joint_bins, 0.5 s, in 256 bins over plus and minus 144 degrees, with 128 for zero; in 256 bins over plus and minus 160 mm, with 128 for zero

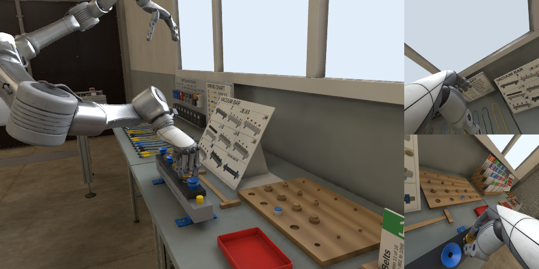R joints 8 77 -30 127 34 -98 117, 475 -525 93, 0 1 -100, 32 -95 -1, 12, tips 15 31 135, 17 70 135, 7 48 68, -11 46 60. L joints 111 36 -67 69 -102 90 -124, 674 -30 506, 0 0 -100, -100 0 0, 104, tips 9 10 133, 25 -112 135, 6 -113 135, -11 -113 131. Torso joints 756. Camera 85 -1242 415, 51 82 -24, 84 -54 -5

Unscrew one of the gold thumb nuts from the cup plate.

121 134 130 129 125 144 117 0 128 128 128 128 128 128 128 128 128 128 128 128 128 128 128 128 128 128 128 255 128 128 128 128 128 128 128 128 128 128 128 128 128
